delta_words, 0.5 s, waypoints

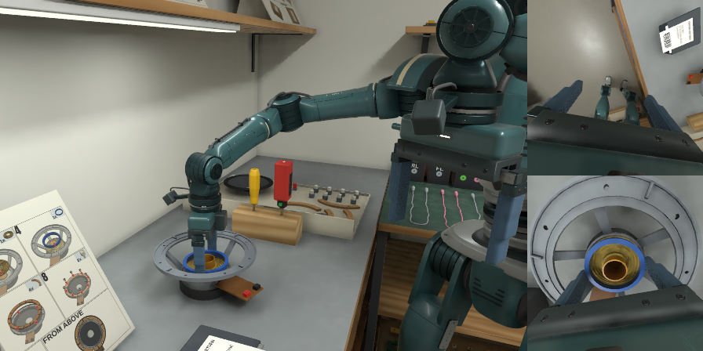R -118 452 808, 0 100 0, 11 0 99, 98. L 201 188 412, 0 100 0, -55 0 83, 110. Base. Camera 524, 1 30 95, 100 -2 0

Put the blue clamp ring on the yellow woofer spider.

R down 5 tipaway 0 close 10 B500500500
